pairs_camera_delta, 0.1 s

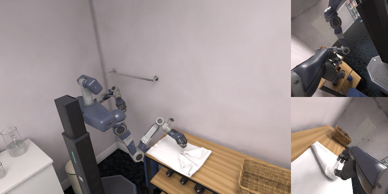R 276 356 1325, 37 91 15, 66 -15 -73, 28, tips 15 25 124, 21 68 125, 4 69 125, -13 69 122, -28 71 110. L -222 141 1595, 20 97 11, -31 -4 95, 26, tips 15 -26 124, 21 -67 125, 4 -67 126, -13 -67 122, -28 -70 109. Camera 999, -8 -90 -42

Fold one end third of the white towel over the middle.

R: position x=+15 y=-7 z=-4 rotation rx=+4.2 ry=+1.2 rz=+4.9 grip=+14 thumb thumb_x=+0 thumb_y=-7 thumb_z=+0 index index_x=+0 index_y=+7 index_z=+0 middle middle_x=+0 middle_y=+7 middle_z=+0 ring ring_x=+0 ring_y=+7 ring_z=+0 little little_x=+0 little_y=+7 little_z=+0 | L: position x=+0 y=+0 z=+0 rotation rx=+0.0 ry=+0.0 rz=+0.1 grip=-1 thumb thumb_x=+0 thumb_y=+0 thumb_z=+0 index index_x=+0 index_y=+0 index_z=+0 middle middle_x=+0 middle_y=+0 middle_z=+0 ring ring_x=+0 ring_y=+0 ring_z=+0 little little_x=+0 little_y=+0 little_z=+0
